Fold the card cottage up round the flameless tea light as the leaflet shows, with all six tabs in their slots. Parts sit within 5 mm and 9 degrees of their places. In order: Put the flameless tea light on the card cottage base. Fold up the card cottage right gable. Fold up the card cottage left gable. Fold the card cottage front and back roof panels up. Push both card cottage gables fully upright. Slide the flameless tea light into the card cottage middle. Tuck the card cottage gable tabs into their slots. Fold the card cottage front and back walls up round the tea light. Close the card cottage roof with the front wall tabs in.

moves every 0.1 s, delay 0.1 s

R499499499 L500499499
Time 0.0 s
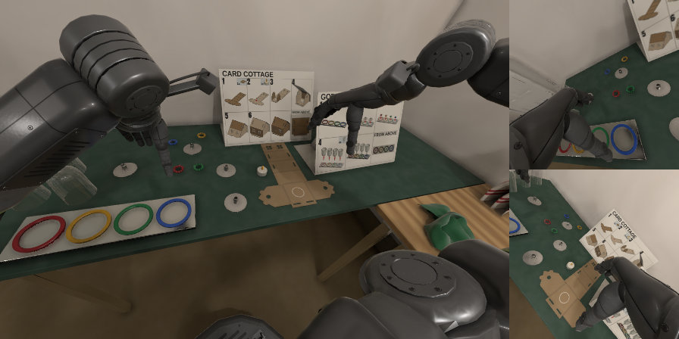C545 R551558343499600500444499583096t515488623i521606624m504606625r487607622l472604602e619518269 L454568328500600499557500418096t515512623i521394624m504394625r487393622l472396602e412557265 E465536

B500498496
B499491486
R501499499 B498483472
B497474457
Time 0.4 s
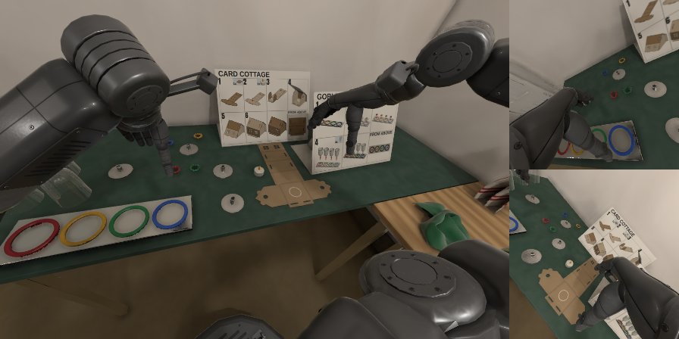C545 R553558344500600500444500583096t515488623i521606624m504606625r487607622l472604602e620518269 L456568329500600499556499417096t515512623i521394624m504394625r487393622l472396602e413557266 E465536

B496467445
B495460435
B494457429
B493454423
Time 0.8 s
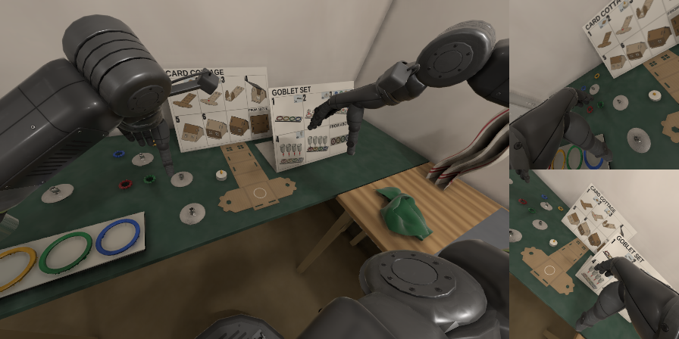C545 R558562340499600500445500584096t515488623i521606624m504606625r487607622l472604602e622522265 L461572326500600499555499417096t515512623i521394624m504394625r487393622l472396602e415560260 E465536

B493454422
B493454423
B494458429
B494462436
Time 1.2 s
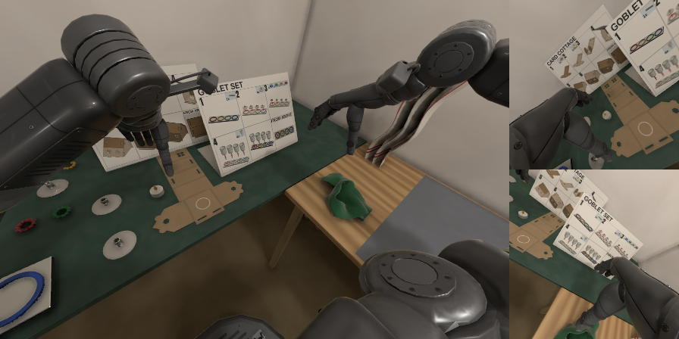C545 R556557341499600500446500584096t515488623i521606624m504606625r487607622l472604602e619517266 L459567328500600499555499416096t515512623i521394624m504394625r487393622l472396602e412556262 E465536

B496469448
B497475460
B499484473
B499493487
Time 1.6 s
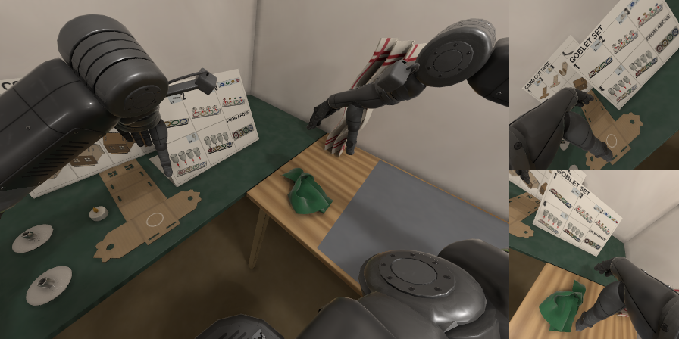C544 R554556338499600500444499583096t515488623i521606624m504606625r487607622l472604602e620516264 L457566323500600499556500417096t515512623i521394624m504394625r487393622l472396602e413555259 E465536

hold
L497499498
hold
hold
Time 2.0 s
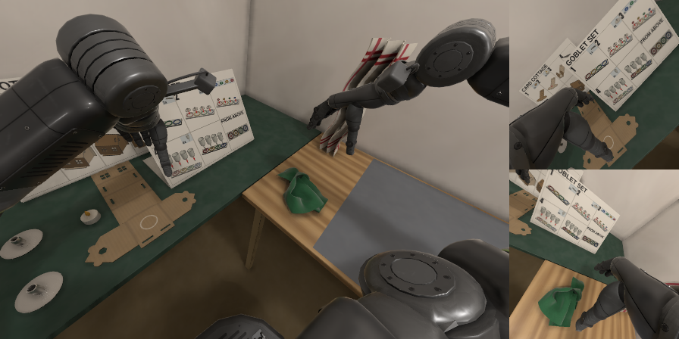C544 R553556341499600500443500582096t515488623i521606624m504606625r487607622l472604602e622516267 L455566325500600499557500418096t515512623i521394624m504394625r487393622l472396602e414555262 E465536

hold
hold
hold
hold
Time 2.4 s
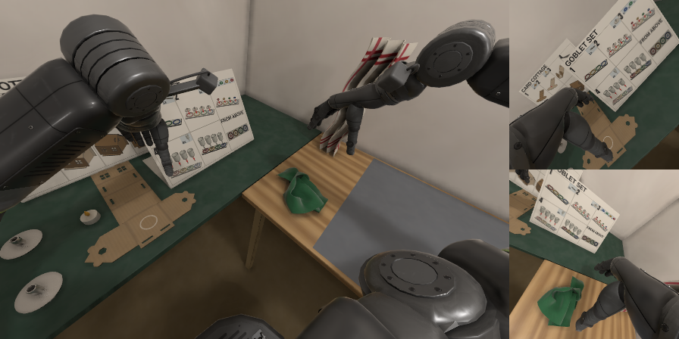C544 R553556341499600500443499582096t515488623i521606624m504606625r487607622l472604602e622516267 L456566325500600499557500418096t515512623i521394624m504394625r487393622l472396602e414555262 E465536

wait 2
E501500
E516502
E545504
E579507
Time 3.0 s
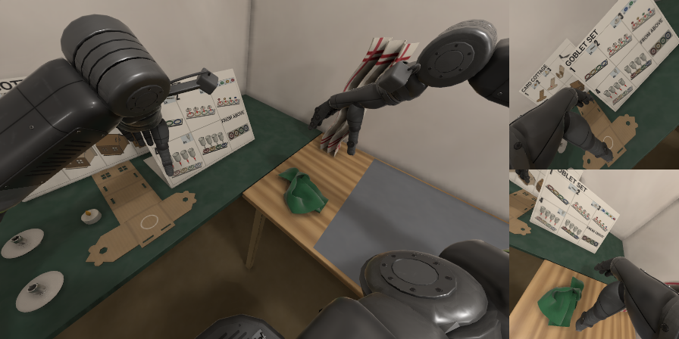C544 R552558341499600500444500583096t515488623i521606624m504606625r487607622l472604602e620518266 L455568325500600499557500418096t515512623i521394624m504394625r487393622l472396602e413556263 E466536

E607510
E617511
E608511
E579508
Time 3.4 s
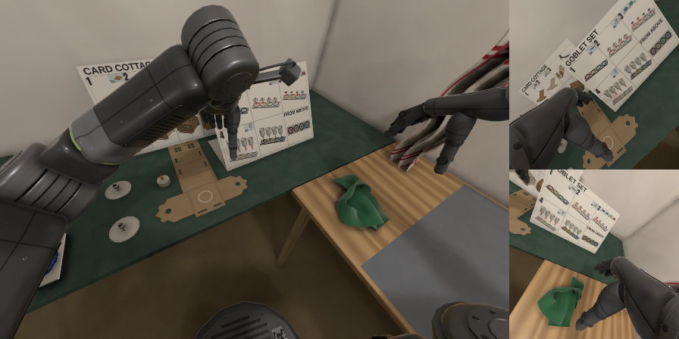C548 R584556318499600500472500596096t515488623i521606624m504606625r487607622l472604602e626517226 L486566333500600499528500404096t515512623i521394624m504394625r487393622l472396602e427555287 E487538

hold
hold
hold
hold
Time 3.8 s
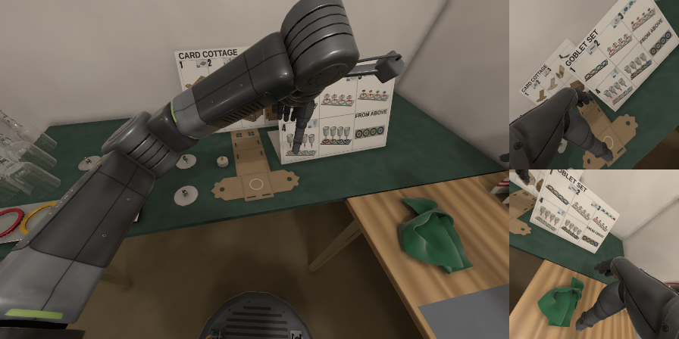C550 R607553286499600501504500600096t515488623i521606624m504606625r487607622l472604602e617514185 L520563332499600500496500400096t515512623i521394624m504394625r487393622l472396602e449552307 E503540

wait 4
Li501500500r500508501l500501501
Li502500500m501500500r500538496l502520507
Li502500500m502500500r502563471l505552498
Lr502554450l507562471
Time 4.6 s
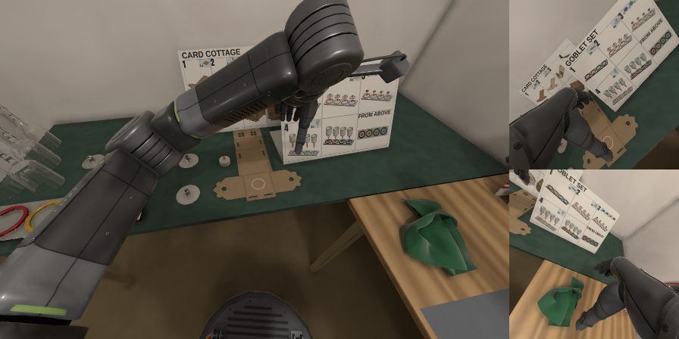C550 R608553285499600501506500600096t515488623i521606624m504606625r487607622l472604602e617513184 L521563332499600500495500400096t515512623i522395624m504394625r487407623l472401605e450552308 E503540

Lr502526452l505541452
Lr501505473l502514462
Ll500500482
hold
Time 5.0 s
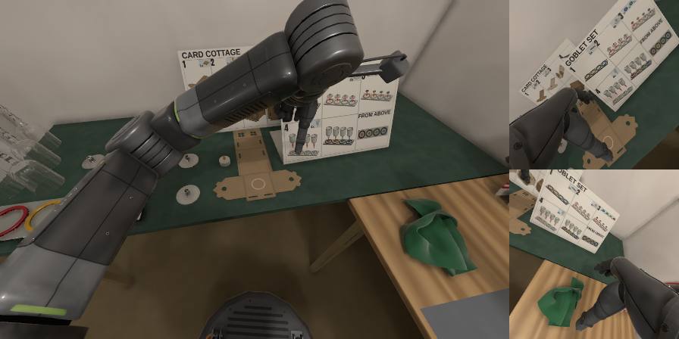C550 R608553285499600501506500600096t515488623i521606624m504606625r487607622l472604602e617513184 L521563332499600500495500400096t515512623i523394624m506394625r490460569l478462565e450552308 E503540

Rm500499500 Lr500500498
Ri498500500m500485500r500492501l500499501 Lr500499499
Ri496500500m500453485r500462496l502480507
Ri495500500m501445465r502437471l505448498
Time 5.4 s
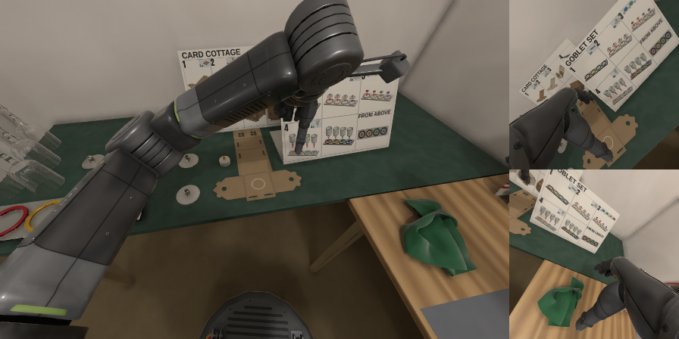C550 R608553285499600501506500600096t515488623i521606624m504602625r487605622l472604602e617513184 L521563332499600500495500400096t515512623i523394624m506394625r490460566l478462560e450552308 E503540

Rm502458453r502447450l507438471
Ri498500500m502482464r502474451l505459452
Rr501495473l502486462
Rl500500482
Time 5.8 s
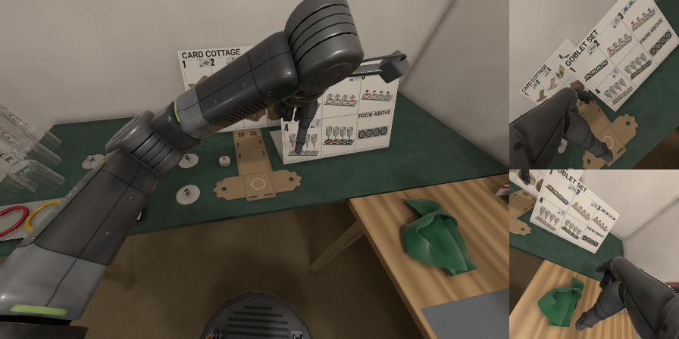C550 R608553285499600501506500600072t515488623i516604624m506545580r489540576l479538578e617513184 L521563332499600500495500400096t515512623i523394624m506394625r490460566l478462560e450552308 E503540

hold
R496500501500498500500t500505501i500495501r500501498 L496499501t500495501i501509501m500506500
R491503505500495500500t500511501i500489501r500501499 L490499503500501500500t500489501i501514501m500511500e488492501
R485507510500490500500t500512501i500489501 L483500506500502500500t500489501i500514500m500512500e477488502
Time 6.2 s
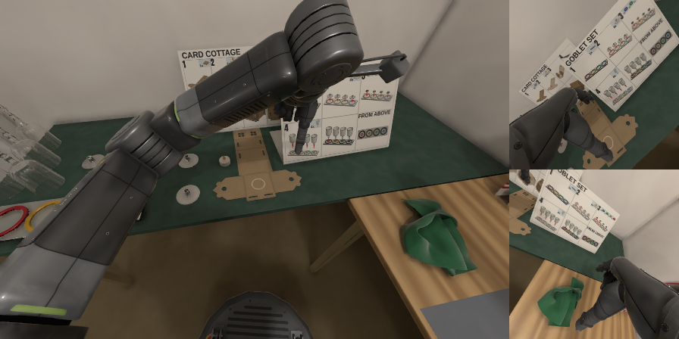C550 R607554285499600501504499600067t515491624i516602625m506543575r490540566l478538560e617514185 L521563332499600500495500400095t515509624i524400625m506397625r490460566l478462560e448551308 E503540

R479511514500486500500t500511499i500488496 L477502509500502500500t500488500i500511500m500512500e469487501
R476514516500484500500t500511493i500487487 L475505512500503500500t500488500i500505500m500512500e467491500
R476515516500484500500t500512486i500486483 L475505513500503500500t500489500i500506500m500510500e467491498
R477516516500483500500t501511484i501491487 L475506513500503500500t500494500i500505500m500505500e468491497
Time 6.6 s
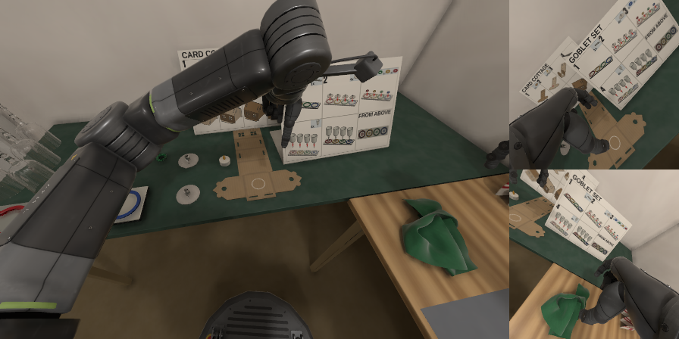C550 R600558287499600500488500599045t515505623i516586620m506543575r490540566l478538560e621517188 L513565333499600500492500400069t515496624i524413625m506411625r490460566l478462560e438548305 E503540

R477515516501483500500t500504491i500497494 L475505511500503499500t500497500i500502500e470491496
R476515517501483500500t500503496i500501500 L475506510500503499500t500489499i500505500m500505499r500500498l501499498e470495495
R475515517501483500500t500504498i500497499m500500499r500500499l501501499 L476506510500503500500t500498500i500501500m500501500r500500499l501499499e474500495
R476515517500484500500t500502498i500499500m500501500r500500499 L478506510500503500500t500501500
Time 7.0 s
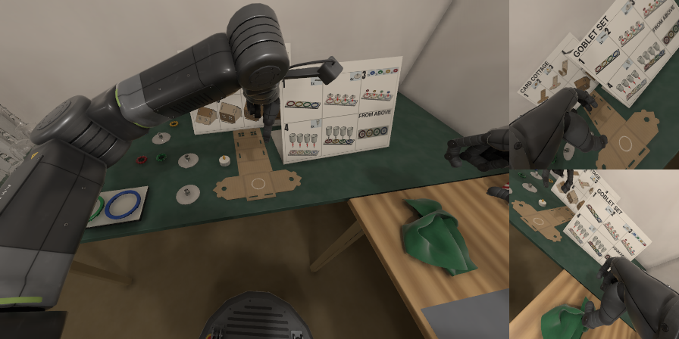C550 R590565295499600500464500593031t516515608i516578608m506543574r490540566l478539560e629526203 L502568338500600500487500401051t515485624i524419625m506419625r490460565l479461559e423545303 E503540

R475516516500483500500t500502499i500498499 L479509510500503500500r500500501l500500501
R477515515500484500500i500501500r500500501e505509531 L480509509500503500500i500499500
R478514515501485500500e497486525 L482509508500503500500
R478513515501485500500 L482509507500503500500
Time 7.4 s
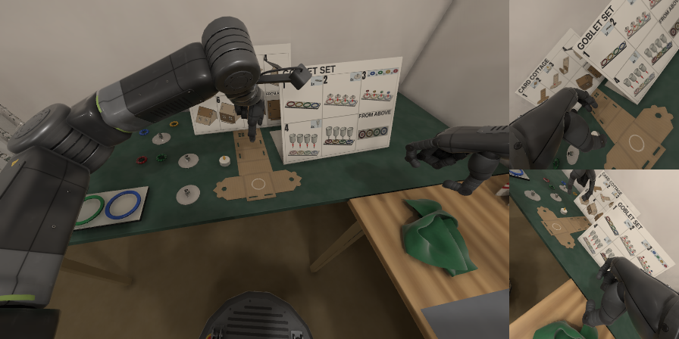C550 R582571301499600500446500584028t516517607i516576607m506544574r490540566l479539559e632532214 L496571342499600500484500401055t515488624i524418625m506417625r490460566l479461560e417548302 E503540

R476513516501484500500 L482510508500503499500
R476514517500484500500 L482511509500503499500
R475515517500483501500 L482512509500503500500
R475516517500483501500 L482512508500503500500
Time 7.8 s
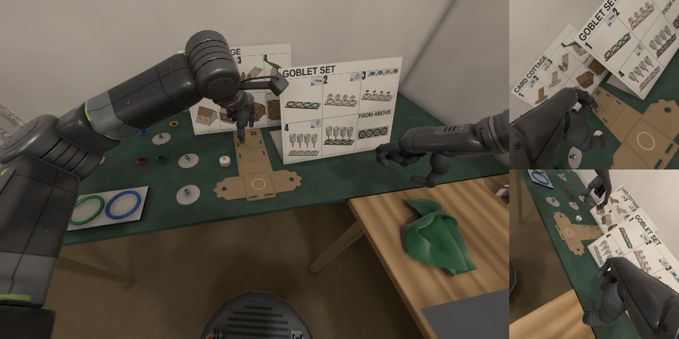C550 R574577307500600500429500571028t516518607i516576607m506544575r490540566l479539559e629522224 L489575345500600499480499402055t515488624i524418625m506417625r490460566l479461560e411551300 E503540

R476515517501484501500 L483513507500503500500e487514494
R476514517501484500500 L484513506501503500500
R476514516501483500500 L484516506501503500500
R476515516500483500500 L484515506500503500500
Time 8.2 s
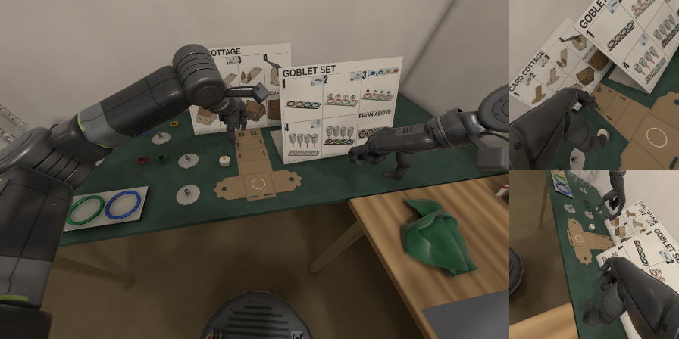C550 R564584315500600500414500551028t516518607i516577607m506544575r490540566l479539559e623518242 L482581349499600500475500403056t515488624i524418625m506417625r490460566l479461560e404557296 E503540

R477515515500483501500 L485515505500503500500
R477515515501484501500 L486514505500503500500
R476515516501483500500 L487515504500503499500
R475515516501483500500 L488515504500503499500
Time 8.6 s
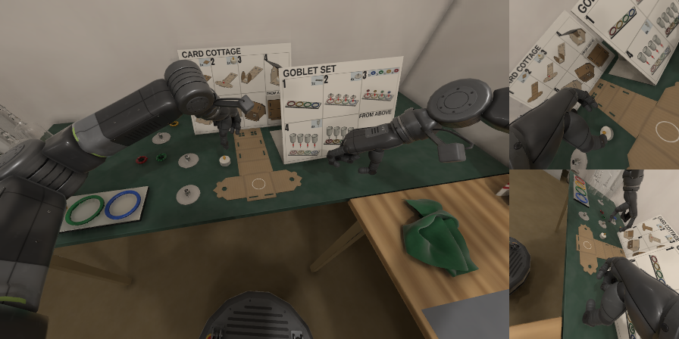C550 R556589321499600499405499533028t516518607i516577607m506544575r490540566l479539559e619519253 L477587351499600500472500404056t515488624i524418625m506417625r490460566l479461560e401559294 E503540

R475515516500483500500 L489516503500503500500
R476515516500484500500 L490517503
R477514516500484500500 L490519502500502500500
R478514516501484500500 L491519502
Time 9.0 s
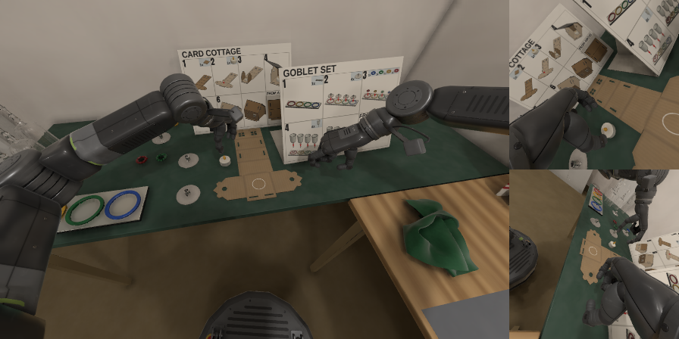C550 R547595327500600499401500510028t516518607i516577607m506544575r490540566l479539559e611523267 L473593352500600500468499405056t515488624i524418625m506417625r490460566l479461560e398563292 E503540

R479513514501484500500 L493519502501502500500
R481512511500486500500 L496516501
R486508508500490500500 L497513500500501500500
R491504505500494501500 L498507500
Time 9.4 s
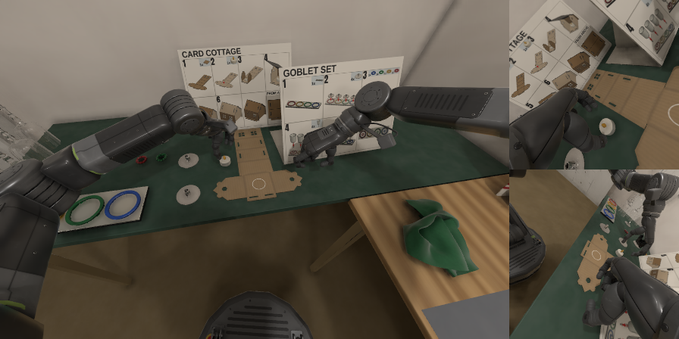C551 R538602334500600499401500487028t516518607i516577607m506544575r490540566l479539559e601530280 L471602353500600500466500406056t515488624i524418625m506417625r490460566l479461560e395567289 E503540

R496501502 L499503499
R499500500500499500500 L500500499
hold
hold
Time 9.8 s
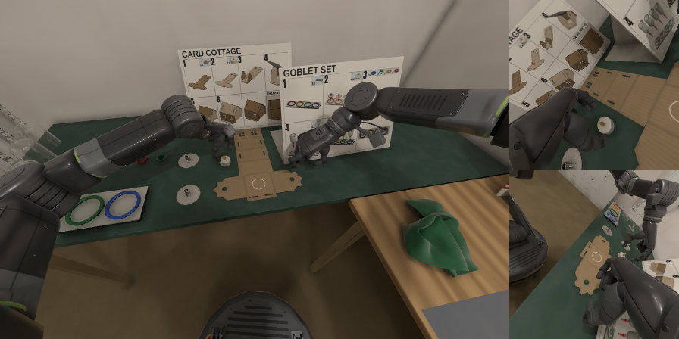C551 R536603335500600499401499483028t516518607i516577607m506544575r490540566l479539559e599531281 L470603353500600500466500406056t515488624i524418625m506417625r490460566l479461560e395568289 E503540

hold
L500499499
hold
R500497498 L500498498
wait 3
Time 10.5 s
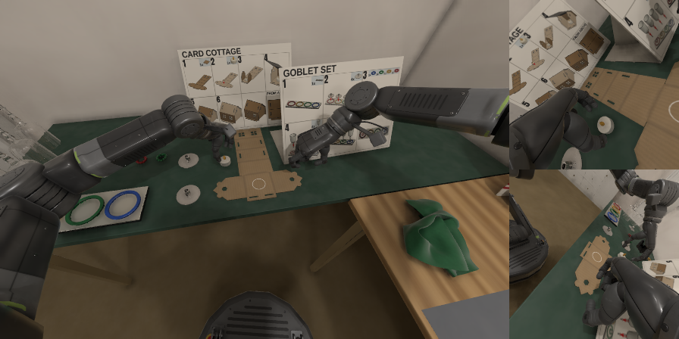C551 R536602335500600499401499483028t516518607i516577607m506544575r490540566l479539559e600530281 L470603353500600500466500406056t515488624i524418625m506417625r490460566l479461560e395568289 E503540

L499503499
L499508499
L498514499e498503497
L497516500
L497517500
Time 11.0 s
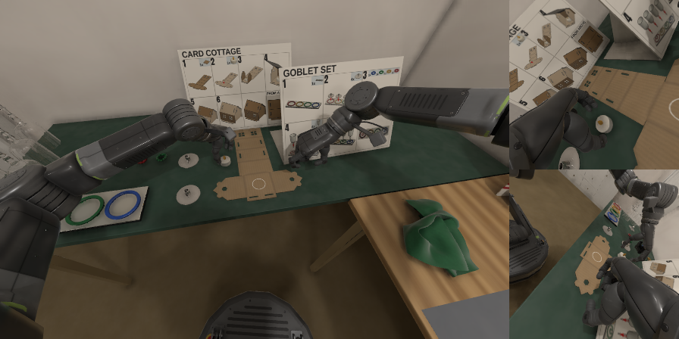C551 R536602335500600499401499483028t516518607i516577607m506544575r490540566l479539559e600530281 L470606353500600500466500406056t515488624i524418625m506417625r490460566l479461560e395569288 E503540

L498516499
L499512499
L499508499
hold
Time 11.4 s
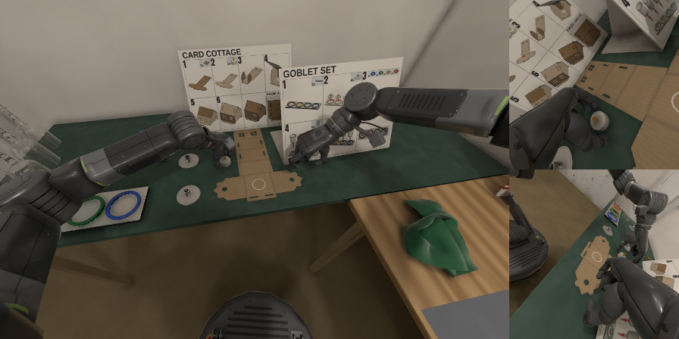C550 R536603335500600499401499483028t516518607i516577607m506544575r490540566l479539559e600531281 L469613354500600500466500406056t515488624i524418625m506417625r490460566l479461560e394572287 E503540

R500499499
hold
Lm501500500
hold
Lt500495500i500505500m500505500
Lm500505500
Lt500495500i500505500m500505500
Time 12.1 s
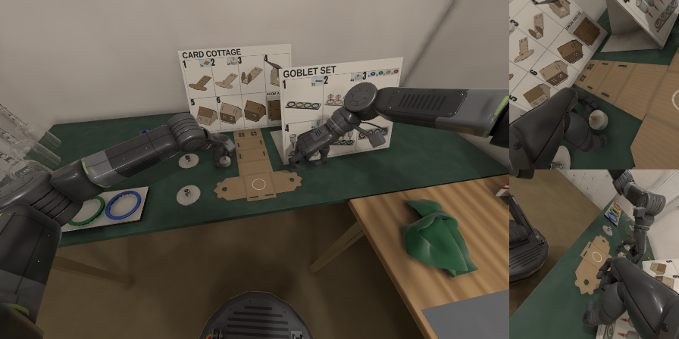C550 R536603335500600499401499483028t516518607i516577607m506544575r490540566l479539559e599531281 L469614354500600500466500406054t515488624i524419625m507418625r490460566l479461560e394572287 E503540

Lt500496500i500505500m500505500
Lt500496500i500505500m500505500
Li500505500m500505500
Lt500496500i500505500m500505500
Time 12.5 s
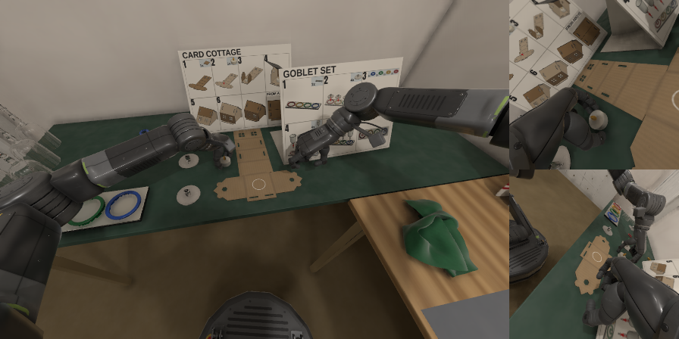C550 R536603335500600499401499483028t516518607i516577607m506544575r490540566l479539559e599531281 L469614354500600500466500406042t515482624i524426625m506425625r490460566l479461560e394572287 E503540

Lt500496500i500505500m500505500
Lt500496500i500505500m500505500
Lt500501500i500501500m500505500
Lt500501500m500505500
